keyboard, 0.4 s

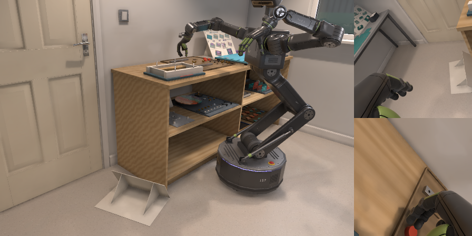R 62 332 2177, 21 97 7, -71 11 69, 38, tips 15 21 124, 23 73 125, 6 74 125, -10 41 66, -22 40 59. L 384 197 1420, 0 100 0, 99 0 12, 96, tips 15 12 123, 21 -106 124, 4 -106 125, -13 -107 122, -28 -104 102. Base. Camera 1254, 1 37 93, 100 -3 0

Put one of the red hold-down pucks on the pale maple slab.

R> d7 f19 w61 i5 q1 j2 L> w1
